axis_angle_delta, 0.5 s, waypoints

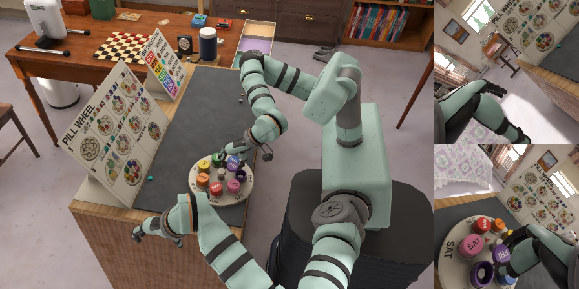R 422 30 81, 1 1 -100, 100 8 1, 33, tips 13 16 104, 18 63 105, 3 62 105. L 540 360 150, 0 -1 -100, -100 0 0, 81, tips 13 11 103, 18 -87 105, 3 -89 105. Camera 325 713 881, 15 -68 -72, -98 -22 1

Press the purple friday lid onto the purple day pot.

right position: -2.7 -0.2 -1.2; rotation: -0.37 0.66 -0.65 0.8; gripper: 1.8; thumb: 0.1 1.3 -0.2; index: 0.0 -0.9 -0.2; middle: 0.1 -0.4 -0.1
left position: 0.0 0.0 0.0; thumb: 0.0 0.0 0.0; index: 0.0 -0.2 0.0; middle: 0.0 0.0 0.0
